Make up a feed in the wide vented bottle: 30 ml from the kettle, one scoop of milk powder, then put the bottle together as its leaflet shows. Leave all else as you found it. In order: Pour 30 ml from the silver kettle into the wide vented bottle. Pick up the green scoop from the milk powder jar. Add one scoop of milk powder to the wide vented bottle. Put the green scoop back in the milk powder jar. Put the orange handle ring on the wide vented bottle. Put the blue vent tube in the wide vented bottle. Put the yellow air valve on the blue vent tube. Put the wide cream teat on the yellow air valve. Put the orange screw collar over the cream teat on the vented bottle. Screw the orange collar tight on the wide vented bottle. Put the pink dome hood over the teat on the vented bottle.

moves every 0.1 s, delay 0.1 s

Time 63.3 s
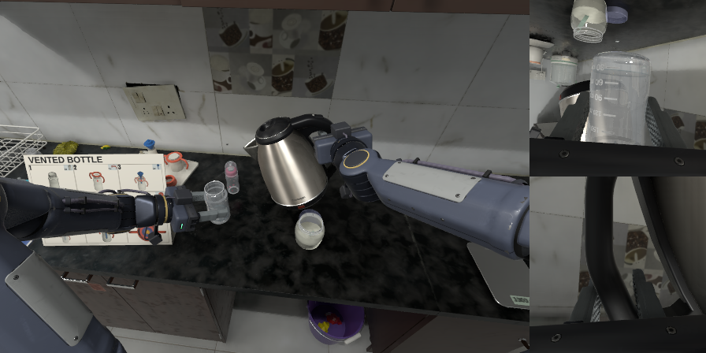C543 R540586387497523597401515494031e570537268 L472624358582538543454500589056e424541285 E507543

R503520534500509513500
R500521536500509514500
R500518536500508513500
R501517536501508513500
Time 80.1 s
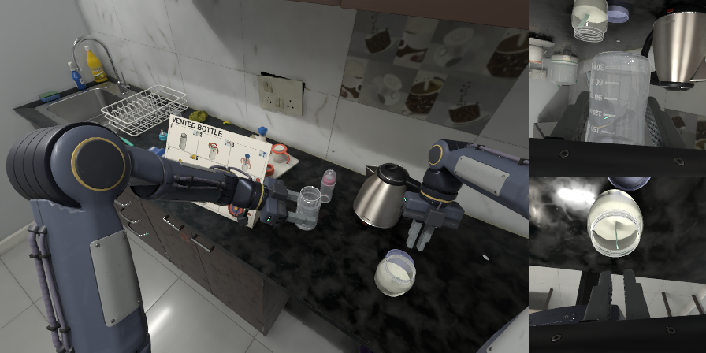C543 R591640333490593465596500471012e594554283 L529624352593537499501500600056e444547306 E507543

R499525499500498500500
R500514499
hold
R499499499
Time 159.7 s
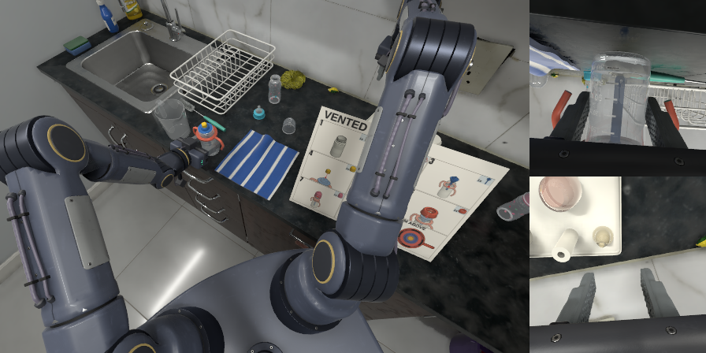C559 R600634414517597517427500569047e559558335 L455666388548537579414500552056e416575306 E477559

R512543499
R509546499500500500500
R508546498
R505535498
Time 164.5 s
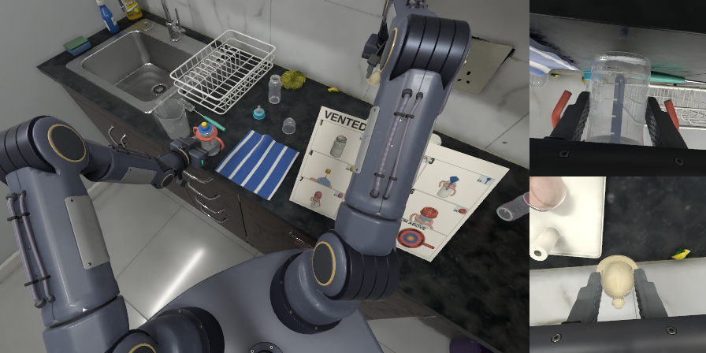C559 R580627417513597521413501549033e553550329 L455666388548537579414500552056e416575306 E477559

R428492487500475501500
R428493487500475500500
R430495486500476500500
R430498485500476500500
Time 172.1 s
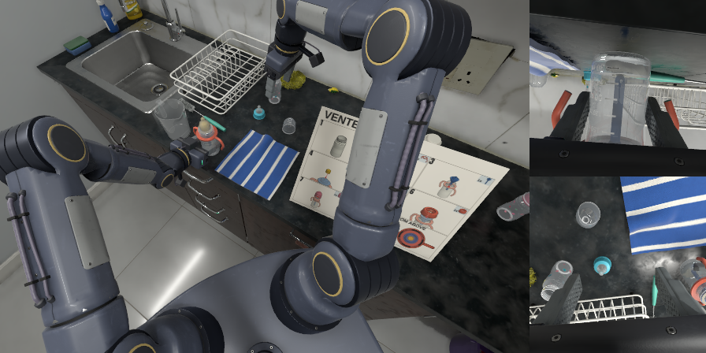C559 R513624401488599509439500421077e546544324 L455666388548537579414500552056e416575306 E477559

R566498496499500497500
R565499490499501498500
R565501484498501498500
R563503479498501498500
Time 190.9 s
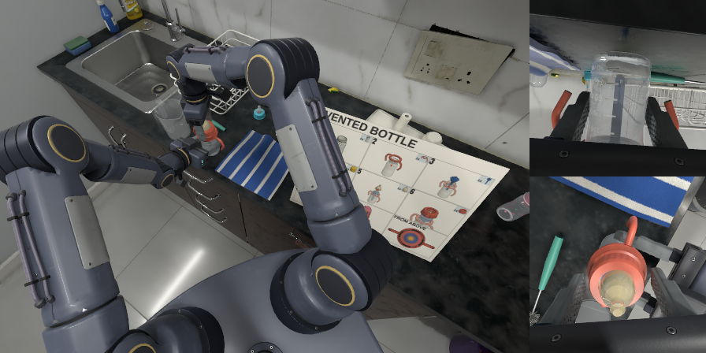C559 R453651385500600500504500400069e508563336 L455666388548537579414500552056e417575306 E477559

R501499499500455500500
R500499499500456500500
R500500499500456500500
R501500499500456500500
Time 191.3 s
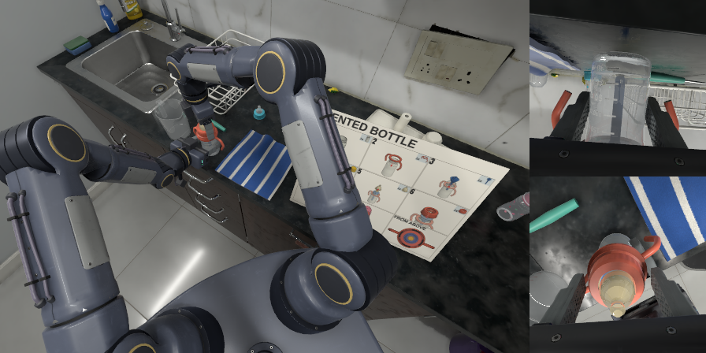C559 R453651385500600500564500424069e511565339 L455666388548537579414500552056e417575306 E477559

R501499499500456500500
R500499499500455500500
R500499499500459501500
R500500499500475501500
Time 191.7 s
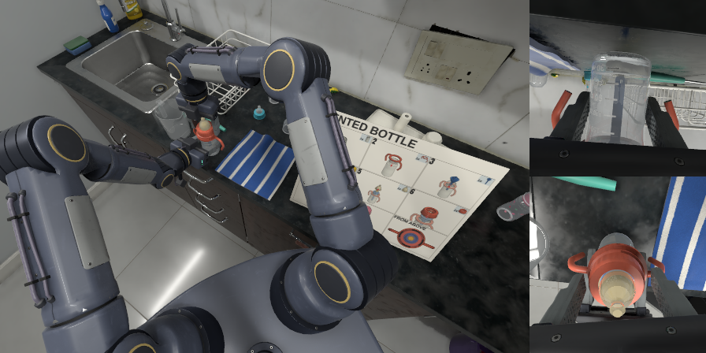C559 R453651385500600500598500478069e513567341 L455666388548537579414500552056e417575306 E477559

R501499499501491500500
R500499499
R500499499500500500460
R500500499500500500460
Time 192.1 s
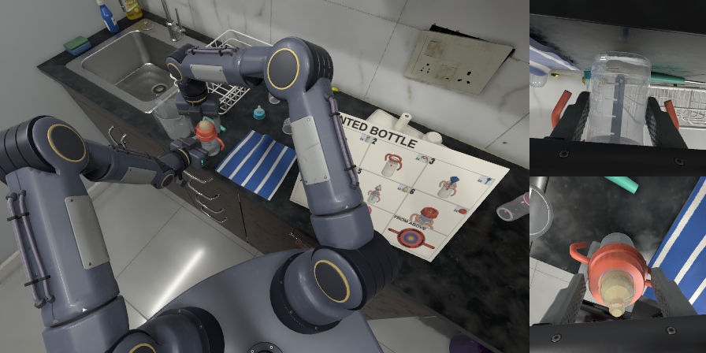C559 R454651385500600500600500493069e514567341 L455666388548537579414500552056e417575306 E477559

R501500499500500500460
hold
R500499499500500500460
R501499499500500500490
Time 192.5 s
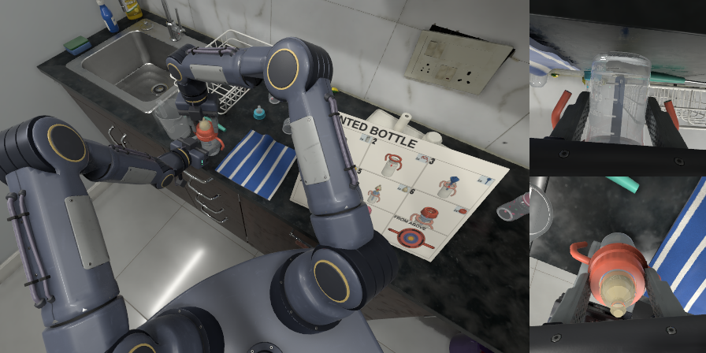C559 R454652385500600500600500493055e514567341 L455666388548537579414500552056e417575306 E477559

R501499499500500500490
R501499499500500500490
hold
hold
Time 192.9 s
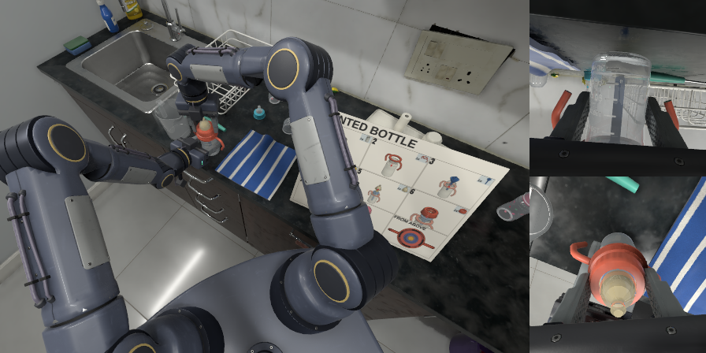C559 R454652385500600500600500493055e514567341 L455666388548537579414500552056e417575306 E477559

hold
hold
hold
hold
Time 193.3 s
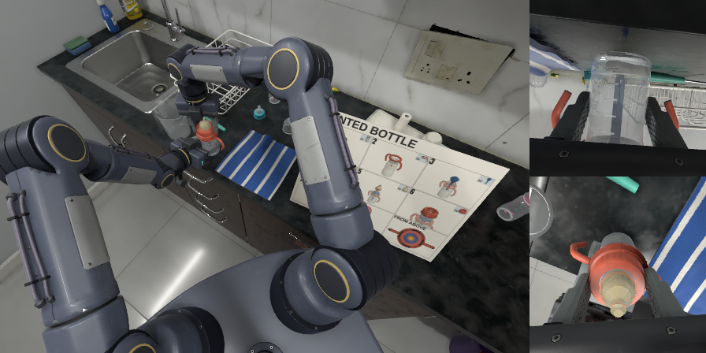C559 R454652385500600500600500493055e514567341 L455666388548537579414500552056e417575306 E477559

hold
hold
R501499499500520500500
R500499499500539500500
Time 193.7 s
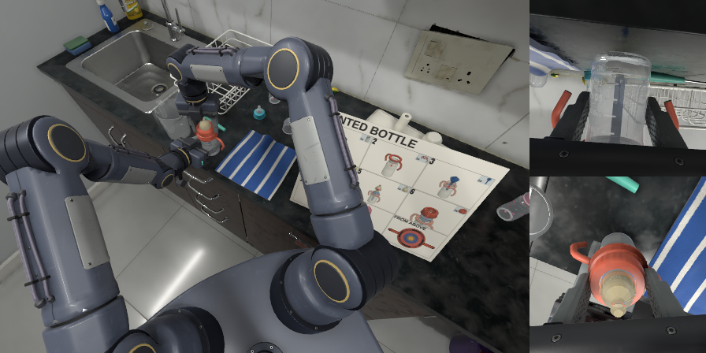C559 R454652385500600500600500490055e513567341 L455666388548537579414500552056e417575306 E477559

R501499499500547500500
R501499499500547500500
R501499499500548500500
R501499499500547499500
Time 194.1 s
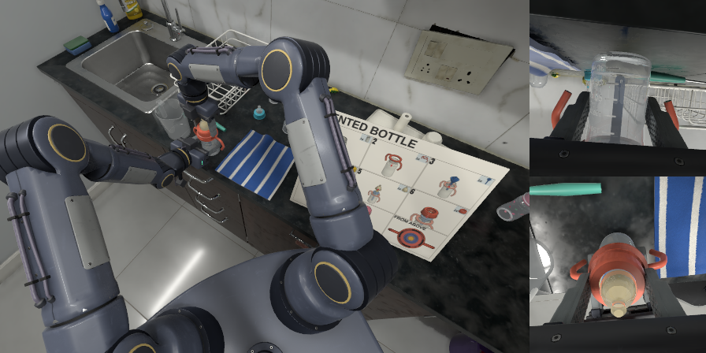C559 R454652385500600500570500429055e511564338 L455666388548537579415500552056e417575306 E477559

R501499499500547499500
R501499499500547500500
R501499499500548500500
R501499499500546499500
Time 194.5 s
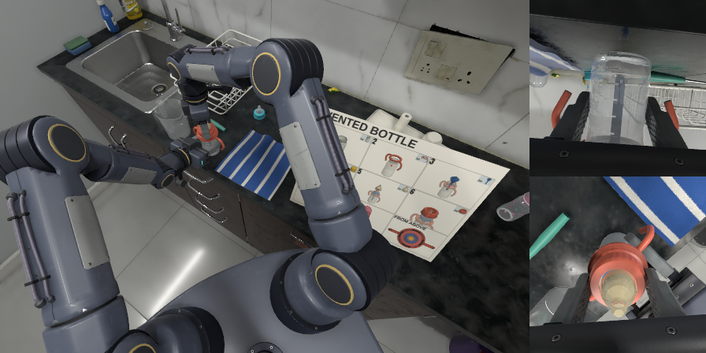C559 R454652385499600500517500401055e508563336 L455666388548537579415500552056e417575306 E477559

R501499498500547499500
R501499498500548499500
R501499498500547499500
R501499498500547500500
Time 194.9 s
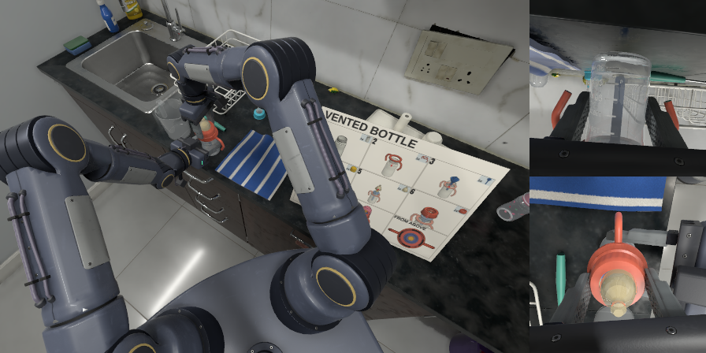C559 R454652385500600500442500418055e503561333 L455666388548537579415500552056e417575306 E477559

R501499498500547500500
R501499498500548499500
R501499498499547499500
R501499498499547500500
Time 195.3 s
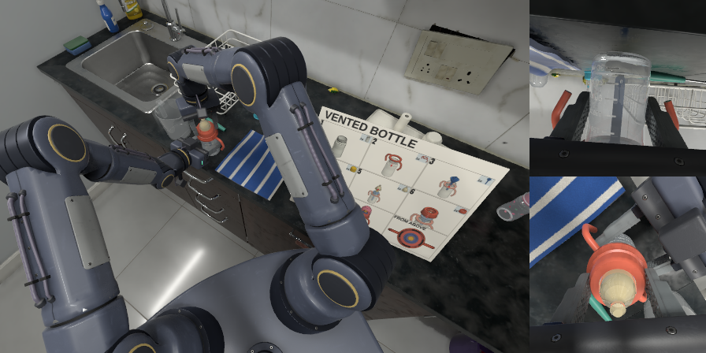C559 R454652385500600501403500474055e499561330 L455666388548537579415500552056e417575306 E477559

R501499498500548500500
R500499497500547499500
R500499498499547499500
R500499498499547500500
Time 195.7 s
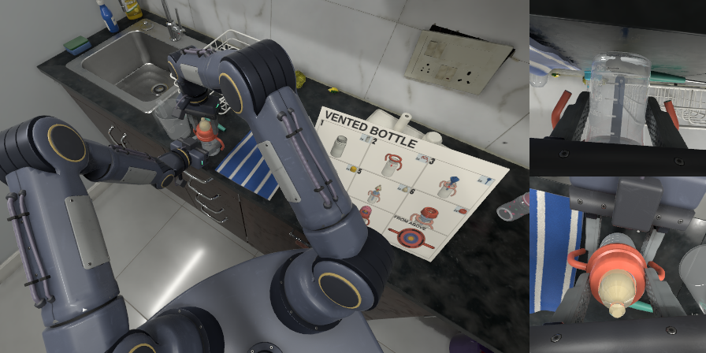C559 R454652385500600501410500543055e495561326 L455666388548537579414500552056e417575306 E477559

R501499498500547500500e486504491 L500501500500500501500
R500499498500548500500
R500499498500548500500
R500500499500546500500
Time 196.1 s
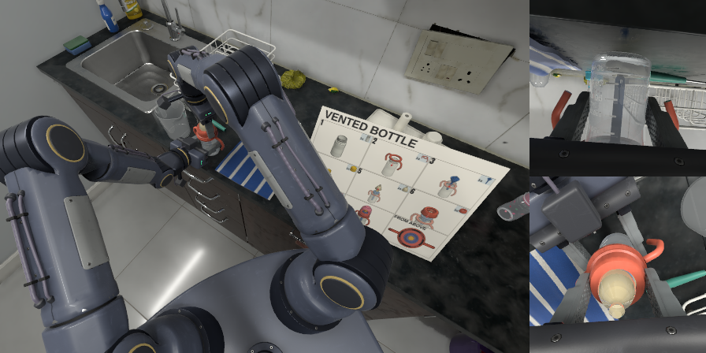C559 R454652385500600500458500591056e490561323 L455666388549537579415500553056e416575306 E477559

R501499499500496500500 L501499499500500500500
hold
hold
hold
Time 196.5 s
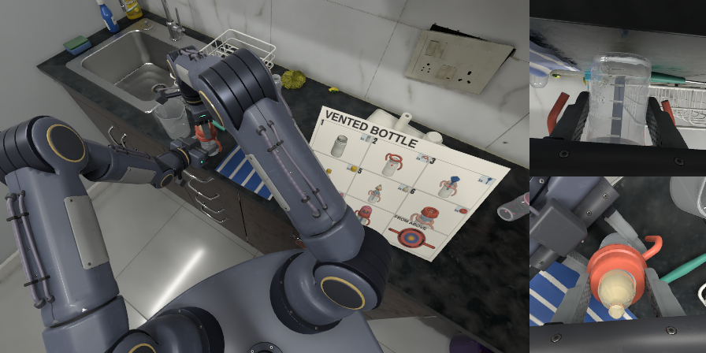C559 R454652385500600500463500593054e490561323 L455666388548537579415500552056e417575306 E477559

hold
hold
hold
hold
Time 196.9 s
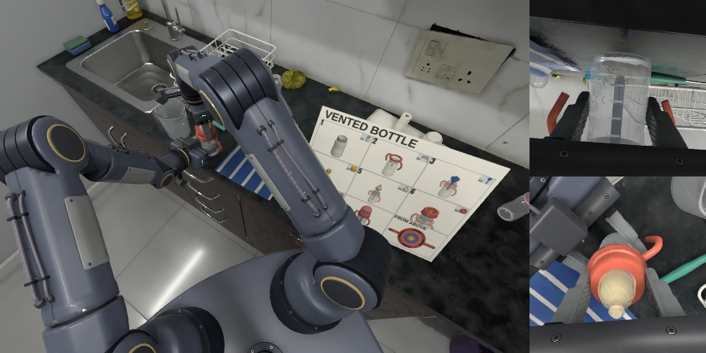C559 R454652385500600500463500593054e490561323 L455666388549537579415500552056e417575306 E477559

hold
hold
hold
hold
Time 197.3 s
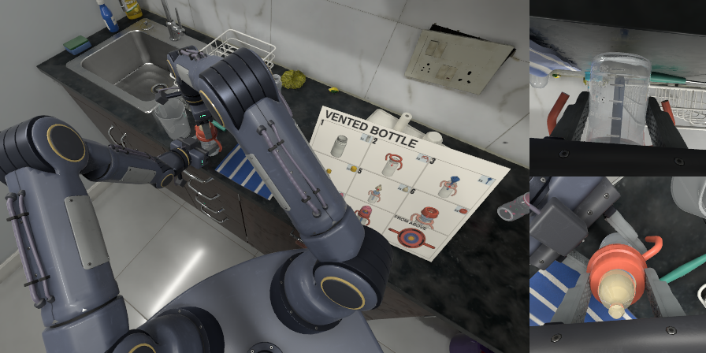C559 R454652385500600500463500593054e490561323 L455666388549537579415500553056e417575306 E477559

hold
hold
hold
hold
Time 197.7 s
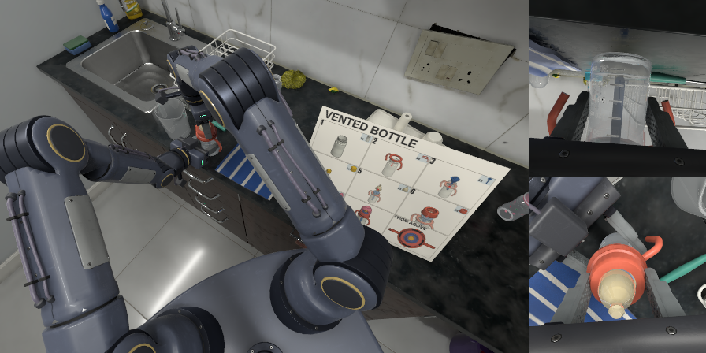C559 R454652385500600500463500593054e490561323 L455666388549537579415500553056e417575306 E477559

hold
hold
hold
hold
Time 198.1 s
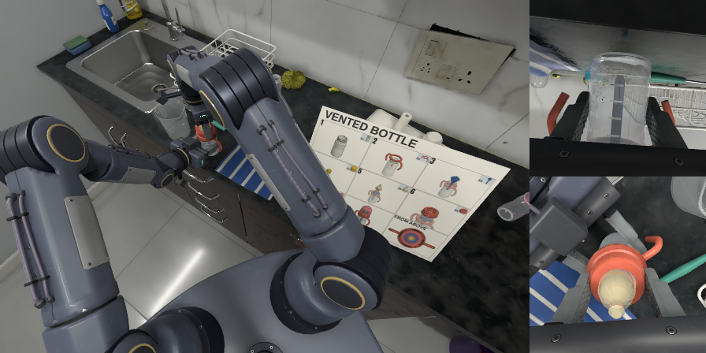C559 R454652385500600500463500593054e490561323 L455666388549537579415500553056e417575306 E477559

hold
hold
hold
hold
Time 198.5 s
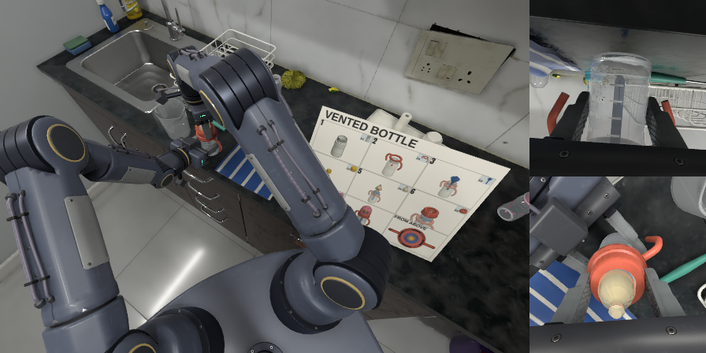C559 R454652385500600500463500593054e490561323 L455666388549537579415500553056e417575306 E477559

hold
hold
hold
hold
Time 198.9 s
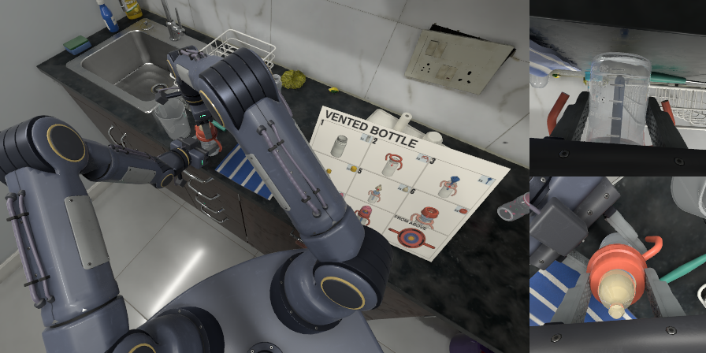C559 R454652385500600500463500593054e490561323 L455666388549537579415500553056e417575306 E477559

hold
hold
hold
hold
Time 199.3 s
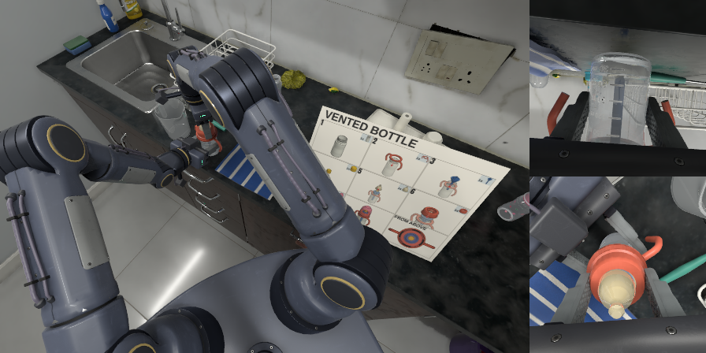C559 R454652385500600500463500593054e490561323 L455666388549537579415500553056e417575306 E477559

hold
hold
hold
hold
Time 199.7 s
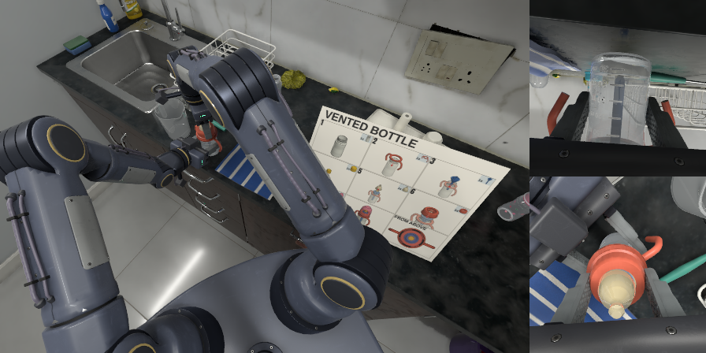C559 R454652385500600500463500593054e490561323 L455666388549537579415500553056e417575306 E477559

R500500499500499500517
hold
hold
hold
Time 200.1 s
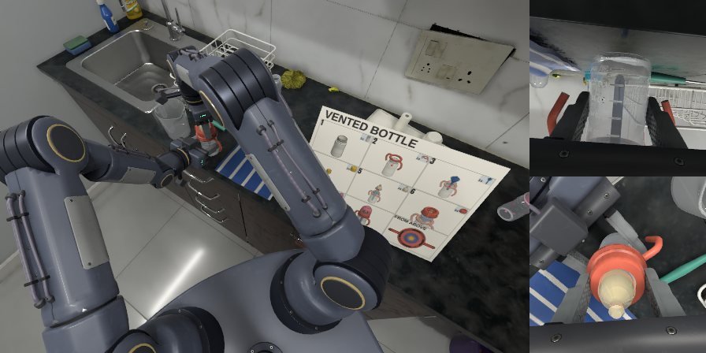C559 R454652385500600500463500593054e490561323 L455666388549537579415500553056e417575306 E477559

hold
hold
R501495499
R501482499
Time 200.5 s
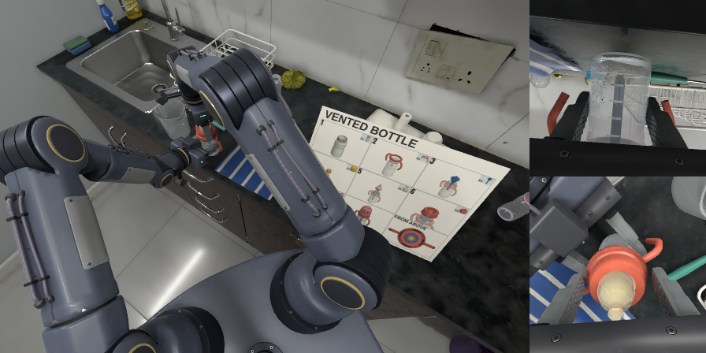C559 R454652385500600500463500593071e490561323 L455666388550537578415500553056e416575306 E477559

R501467498 L500499499
R501456498
R506453500500499500508
R522461505502493499500
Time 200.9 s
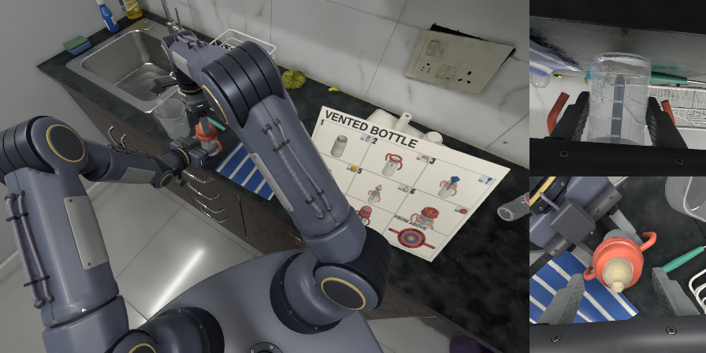C559 R454638385500600500462500593071e494555320 L455666388549537578415500553056e416575306 E477559

R540473511503487497500
R555485516503482496500
R564491521504479496500
R568493522505478496500
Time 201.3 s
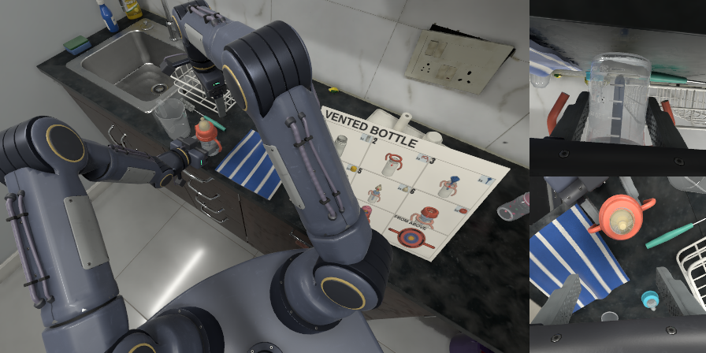C559 R472627390503600505444498583079e506547319 L455666388549537578415500553056e416575306 E477559

R568493522505478495500
R567493521505478495500
R568494521505478496500
R569494518505477496500
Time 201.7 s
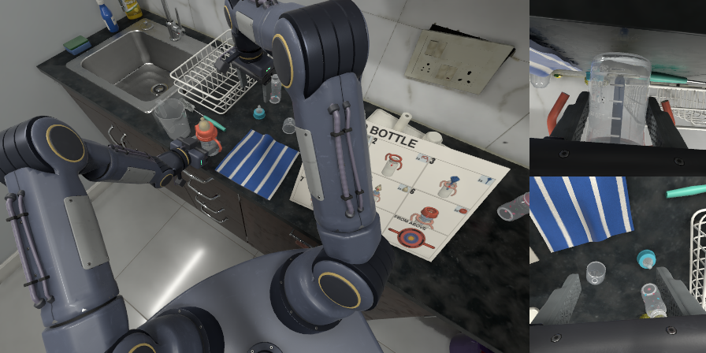C559 R501625400506599514420497560079e522542320 L455666388549537578415500553056e416575306 E477559

R567494514505478495500
R566495509504478496500
R566497504504477497500
R567499499503476498500
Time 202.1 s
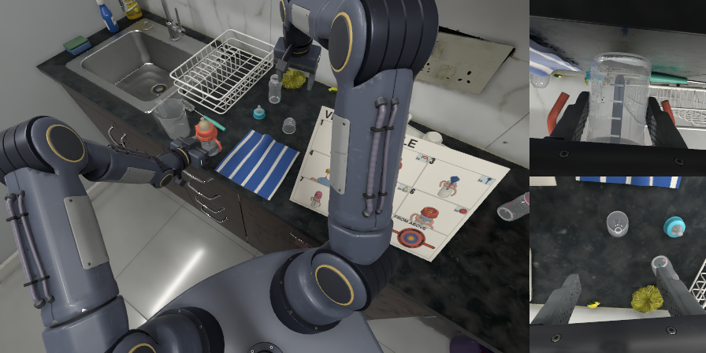C559 R530623405506597522405499530079e538539318 L455666388549537578415500553056e416575306 E477559

R566501495501475499500
R566502491500475499500
R565502487500475499500
R565502484500475500500
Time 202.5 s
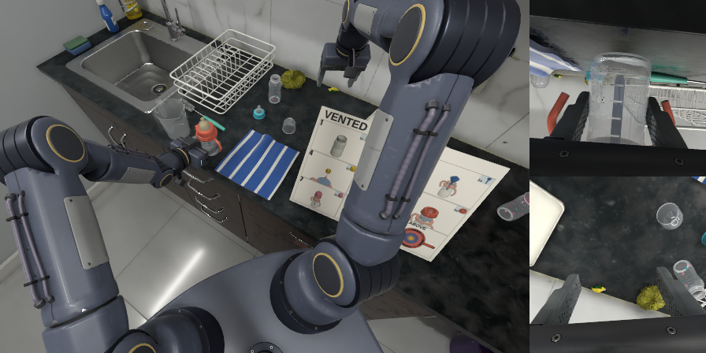C559 R558624403499597524400500494079e554539315 L455666388549537578415500553056e416575306 E477559

R566503482500474500500
R565505481500474499500
R562508481500475499500
R551516484500479500500
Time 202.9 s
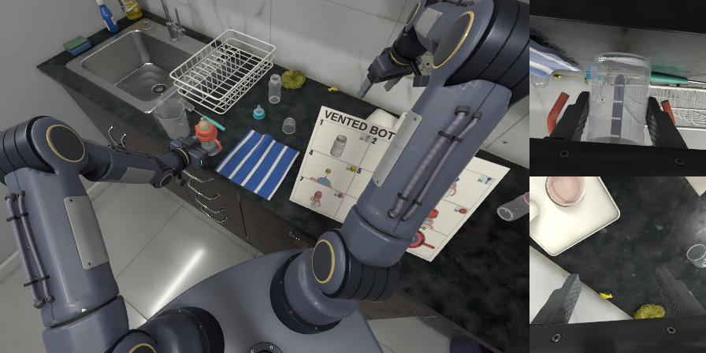C559 R586626396490597522409500458079e566543314 L455666388549537578415500553056e416575306 E477559

R539525486500484500500
R526534488501491500500
R515539490501497499500
R509545490
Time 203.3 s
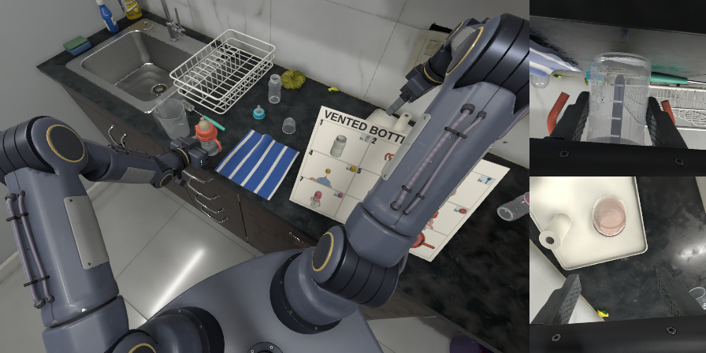C559 R601638390485597520419500441079e572549318 L455666388549538578415500553056e416575306 E477559

R505546492
R503541493e506516514
R502530495e504513512
R501515496500500500500
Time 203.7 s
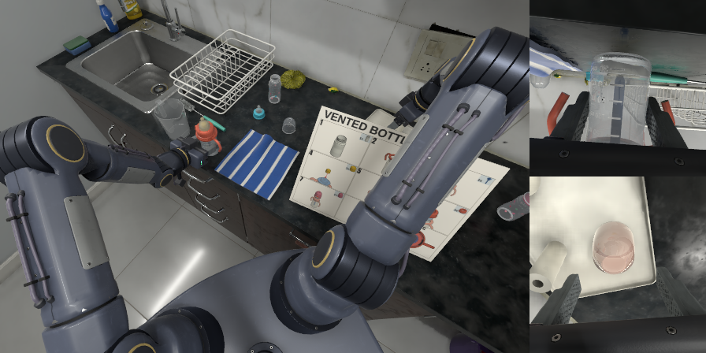C559 R603657388486597520419500441079e575555323 L455666388549538578415500553056e416575306 E477559

hold
hold
hold
hold
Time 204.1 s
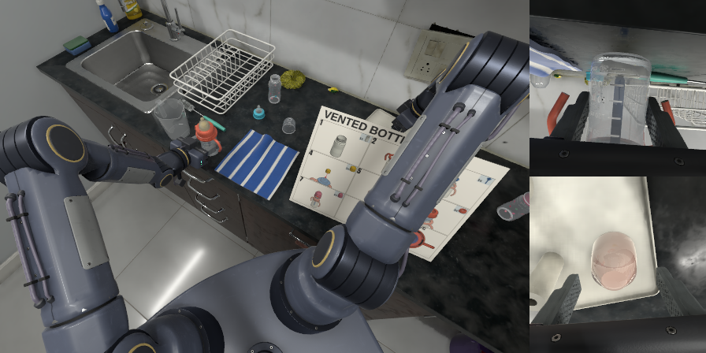C559 R604659387486597520419500441079e576556324 L455666388549537578415500553056e416575306 E477559

hold
hold
hold
R499509501
